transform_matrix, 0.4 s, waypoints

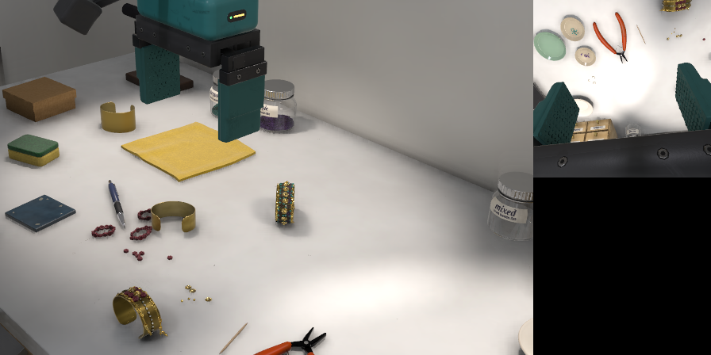R 437 -415 323, 0 0 -100, 0 100 0, 94. Camera 41 -900 583, 62 63 -47, 72 -69 3
matrix: -1.000 0.000 0.000 0.437 0.000 1.000 0.001 -0.415 0.000 0.001 -1.000 0.323; gripper: 0.094

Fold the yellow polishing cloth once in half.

matrix: -1.000 0.000 0.000 0.509 0.000 1.000 0.001 -0.293 0.000 0.001 -1.000 0.269
